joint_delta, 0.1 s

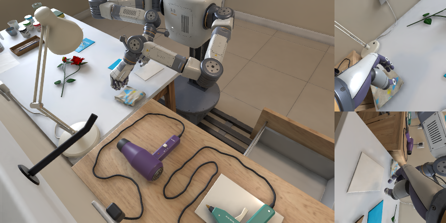R joints 99 26 -92 138 -135 90 -138, 434 -24 808, 55 -34 -77, 53 85 0, 8, tips 15 31 125, 15 63 126, 7 43 75, -10 40 66, -22 39 60. L joints 79 24 -67 98 52 -82 58, 603 10 801, 1 -12 -99, -98 20 -3, 27, tips 15 -26 125, 24 -68 126, 6 -67 125, -10 -40 66, -21 -40 59. Torso joints 442. Base. Camera 955 670 1445, -43 -45 -78, -65 76 -8

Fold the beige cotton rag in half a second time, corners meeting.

R500500500500500500500501t500500500i500500501m500500500r500500500l500500500 L495490485493470484531501t500500499m500500500l500500500
